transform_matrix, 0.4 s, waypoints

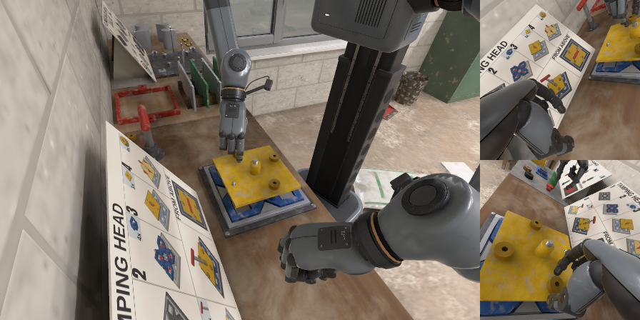R 539 -10 865, 0 -1 -100, 73 69 0, 18, tips 17 22 123, 26 70 125, 6 44 71, -13 40 65. L 686 326 915, 0 0 -100, -57 82 0, 24, tips 17 -19 124, 26 -74 125, 6 -44 75, -13 -41 66. Camera 906 402 1324, -51 -55 -66, -75 66 2
right matrix: -0.688 0.726 0.003 0.539 0.726 0.688 -0.008 -0.010 -0.008 -0.004 -1.000 0.865; gripper: 0.018; thumb: 0.017 0.022 0.123; index: 0.026 0.070 0.125; middle: 0.006 0.044 0.071; ring: -0.013 0.040 0.065
left matrix: -0.821 -0.571 -0.001 0.686 -0.571 0.821 0.001 0.326 0.000 0.002 -1.000 0.915; gripper: 0.024; thumb: 0.017 -0.019 0.124; index: 0.026 -0.074 0.125; middle: 0.006 -0.044 0.075; ring: -0.013 -0.041 0.066

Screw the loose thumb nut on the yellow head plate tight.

right matrix: -0.999 -0.038 -0.001 0.541 -0.038 0.999 0.002 -0.009 0.001 0.002 -1.000 0.865; index: 0.025 0.070 0.125; middle: 0.006 0.044 0.075; ring: -0.013 0.040 0.066
left matrix: -0.821 -0.571 -0.002 0.687 -0.571 0.821 0.001 0.326 0.001 0.002 -1.000 0.915
